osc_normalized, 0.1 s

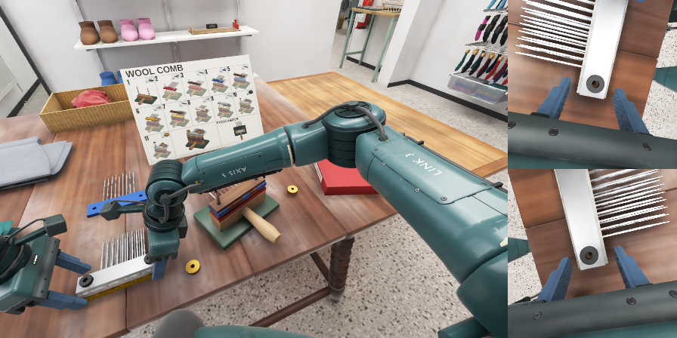R 398 106 32, -3 34 -94, 99 11 0, 60. L 381 246 34, 4 -34 -94, -99 -12 0, 60. Base. Camera 111 -23 488, 73 -21 -65, -28 -96 0

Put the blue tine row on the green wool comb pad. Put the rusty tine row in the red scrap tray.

[0.003, -0.039, 0.106, 0.000, 0.000, 0.000, -0.09, 0.021, 0.042, 0.106, 0.007, -0.003, 0.000, -0.09, 0.000, 0.000, 0.000]
